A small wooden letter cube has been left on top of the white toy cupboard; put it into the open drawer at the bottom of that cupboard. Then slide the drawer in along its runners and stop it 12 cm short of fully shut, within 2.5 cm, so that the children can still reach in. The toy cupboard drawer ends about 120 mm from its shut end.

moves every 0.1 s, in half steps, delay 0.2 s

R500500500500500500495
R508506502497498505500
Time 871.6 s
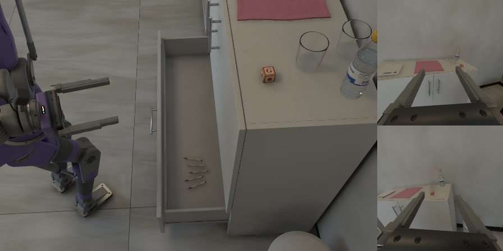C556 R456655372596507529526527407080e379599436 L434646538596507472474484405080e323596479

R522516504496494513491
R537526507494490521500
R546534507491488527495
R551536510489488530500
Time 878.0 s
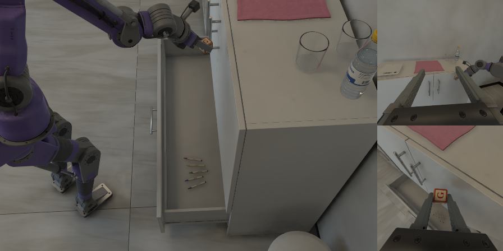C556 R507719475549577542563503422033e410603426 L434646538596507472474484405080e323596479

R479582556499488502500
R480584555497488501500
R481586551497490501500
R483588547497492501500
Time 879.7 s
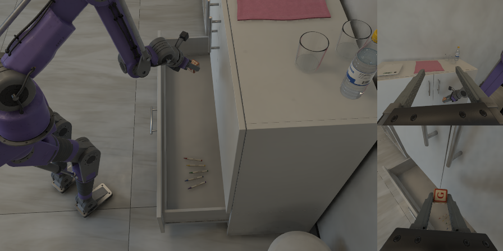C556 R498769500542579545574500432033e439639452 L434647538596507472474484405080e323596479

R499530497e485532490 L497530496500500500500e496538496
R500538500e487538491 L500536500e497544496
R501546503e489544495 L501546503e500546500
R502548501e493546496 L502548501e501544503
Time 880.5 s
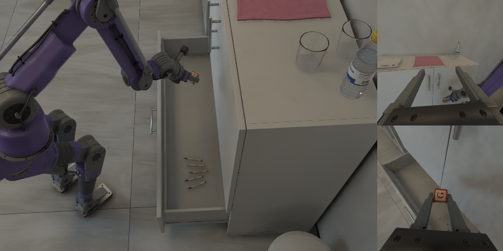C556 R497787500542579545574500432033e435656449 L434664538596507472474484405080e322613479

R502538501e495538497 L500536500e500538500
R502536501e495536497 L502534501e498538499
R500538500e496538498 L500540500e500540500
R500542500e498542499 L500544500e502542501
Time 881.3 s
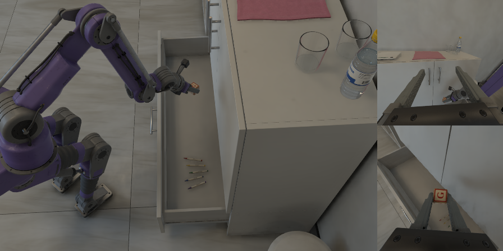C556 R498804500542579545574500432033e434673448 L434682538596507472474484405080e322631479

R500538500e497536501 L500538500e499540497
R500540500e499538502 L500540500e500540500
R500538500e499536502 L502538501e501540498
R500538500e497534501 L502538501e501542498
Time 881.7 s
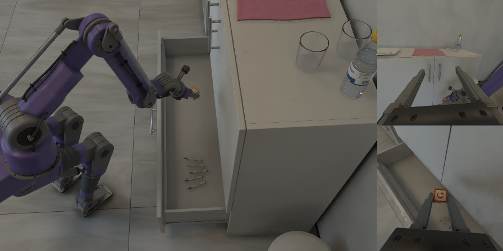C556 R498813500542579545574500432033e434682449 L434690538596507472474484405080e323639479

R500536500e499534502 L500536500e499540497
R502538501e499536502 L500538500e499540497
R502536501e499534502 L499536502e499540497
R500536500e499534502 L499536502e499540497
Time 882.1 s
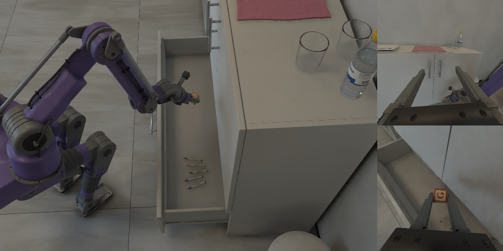C556 R498821500542579545574500432033e434690449 L434698538596507472474484405080e323648479

R500536500e499534502 L500536500e499540497
R500534500e499532502 L500534500e500540496
R500534500e499532502 L500534500e500538496
R501534503e501532503 L500534500e499538497
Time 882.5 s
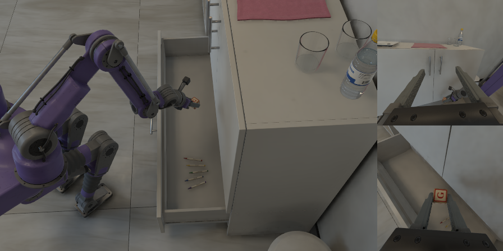C556 R498829500542579545574500432033e434697450 L434706538596507472474484405080e323656478

R502534501e503532504 L500534500e499536497
R500532500e503530504 L498532499e499534497
R498530499e501528503 L499530497e499532497
R498524499e501524503 L499526497e499528497
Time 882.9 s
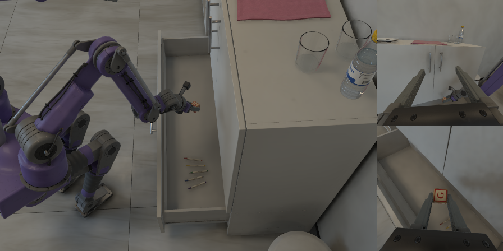C556 R498836500542579545574500432033e435704450 L434714538596507472474484405080e323664478

R500518500e502518501 L500518500e500520500
R500512500 L500510500
hold
hold
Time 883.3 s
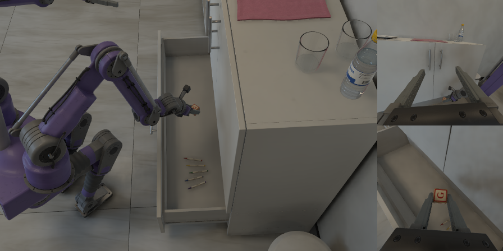C556 R498840500542579545574500432033e435708451 L434718538596507472474484405080e323668477

hold
R500534500499500502500
R498570499496500503500
R498594499493502505500 L500502500
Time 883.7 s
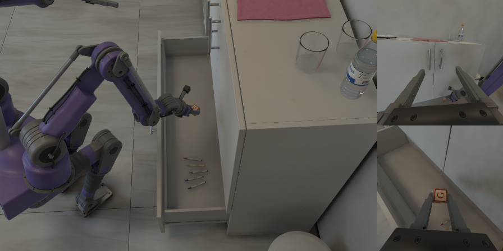C556 R498843500541579545574500432033e436711452 L434718538596507472474484405080e323668477

R499606497491502509500
R497612496490500511500
R497610496488500512500
R496604498488500510500
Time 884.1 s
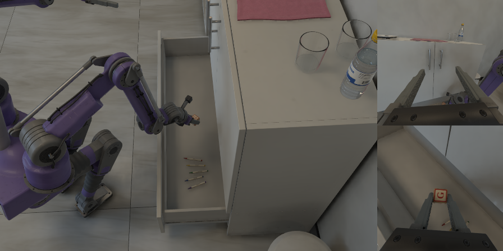C556 R497866500537584540573500432033e442730456 L434718538596507472474484405080e323668477

R498600499492500507500
R498588499496500504500
R498576499
R498562499499500502500
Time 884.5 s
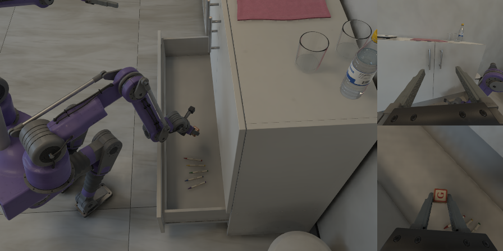C556 R497888499532588535573500432033e445749458 L434718538596507472474484405080e323668477

R500552500
R500540500
R500528500500500500520
hold
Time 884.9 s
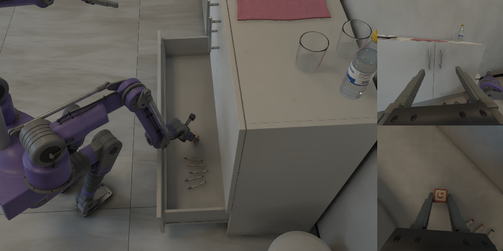C556 R497900499532588535573500432033e445761458 L434718538596507472474484405080e323668477

hold
hold
hold
hold
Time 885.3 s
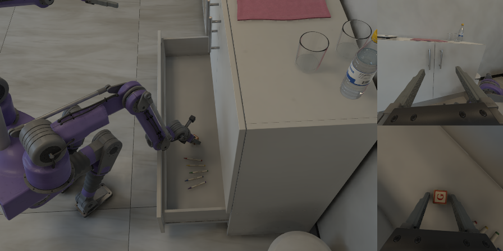C556 R497901499532588535573500432053e445762458 L434718538596507472474484405080e323668477

R500470500501496498500
R496436503501490494460
R484414510499482488460
R473406518495476482460
R463410522491474478465
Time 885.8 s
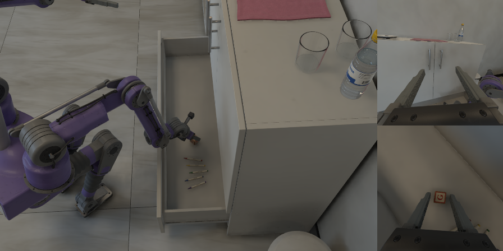C556 R495889500533587537578497438035e445751459 L434718538596507472474484405080e323668477

R454418526487474476500
R448426528485476477500
R446432529484476479500
R444438528481476480500
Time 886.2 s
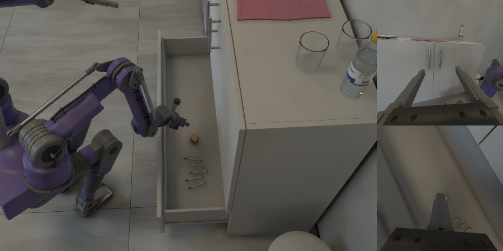C556 R486871506541584536587478455000e437733464 L434718538596507472474484405080e323668477

R440444526478476480500
R437452524478476482500
R434460525477478484500
R431472526476478486500
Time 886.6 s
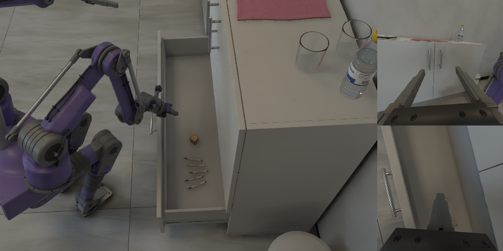C556 R472858511547583532588459477000e427721469 L434718538596507472474484405080e323668477

R430482524474478485500
R430494524471480486500
R430504524470480488500
R438518523471482486500
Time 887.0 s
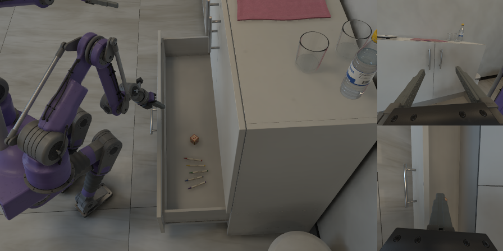C556 R455854517552583522584446504000e416717474 L434718538596507472474484405080e323668477

R447528521471484486500
R466538519471488486500
R488546516473490487500
R505546513477492488500
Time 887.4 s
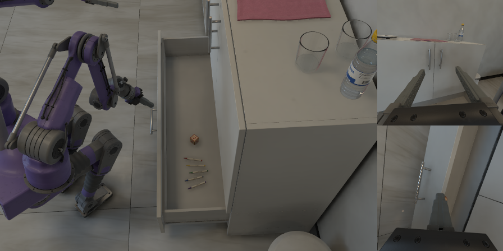C556 R446859521558580512577441523000e406725482 L434718538596507472474484405080e323668477

R517542511480494490500
R524528510487496494500
R531514504493496496500
R543506503
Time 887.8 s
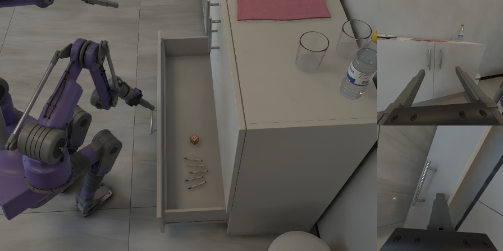C556 R449868524564577503571439536000e405736486 L434718538596507472474484405080e323668477

R559502502
R574502503
R581502502
R586502502
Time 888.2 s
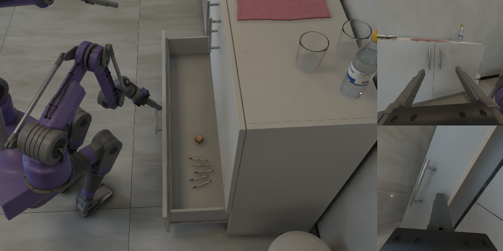C556 R460869524564576503570439537000e411738484 L434718538596507472474484405080e323668477

R586502502
R579502503
R568500502
R557500502
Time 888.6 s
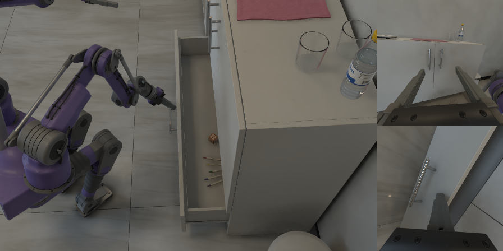C556 R477869525564577503570439537000e419739480 L434718538596507472474484405080e323668477

R548500502
R538500501
R527500500
R513500500
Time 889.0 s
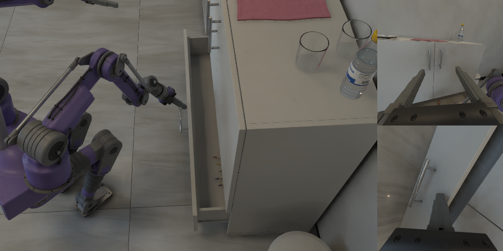C556 R488869525564577503570439537000e423741478 L434718538596507472474484405080e323668477

hold
hold
R479494498
R454486498500500500540
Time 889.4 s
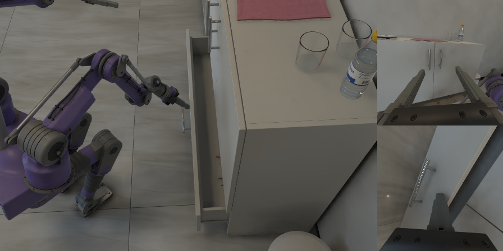C556 R490869525564577503570439537000e423741477 L434718538596507472474484405080e323668477

R438474499500500500540
R434462499500502500540
R436452498500502500540
R447446498498500499540
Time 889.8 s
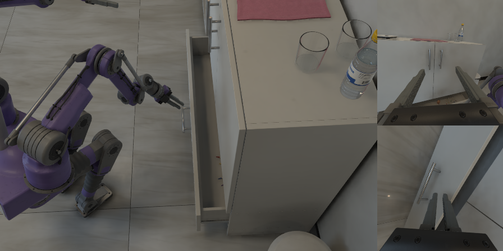C556 R478863525564577503570439537027e418734479 L434718538596507472474484405080e323668477

R462448499498500499538
R478456500500500500500
R491476500
hold
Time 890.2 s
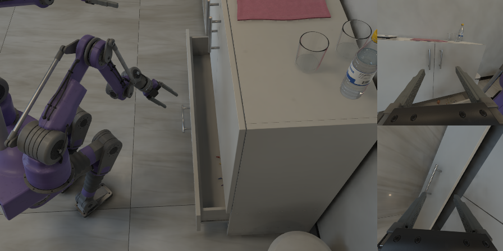C556 R469852525565576503570439537080e413723478 L434718538596507472474484405080e323668477

R500500500
hold
hold
hold
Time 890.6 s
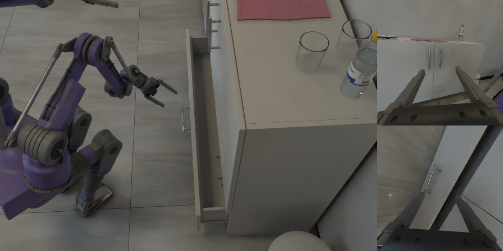C556 R469851525565576503570439537080e413722478 L434718538596507472474484405080e323668477

hold
hold
hold
hold
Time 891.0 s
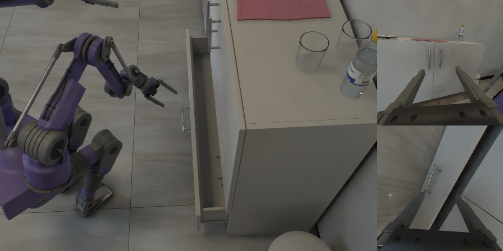C556 R469851525565576503570439537080e413722478 L434718538596507472474484405080e323668477

done
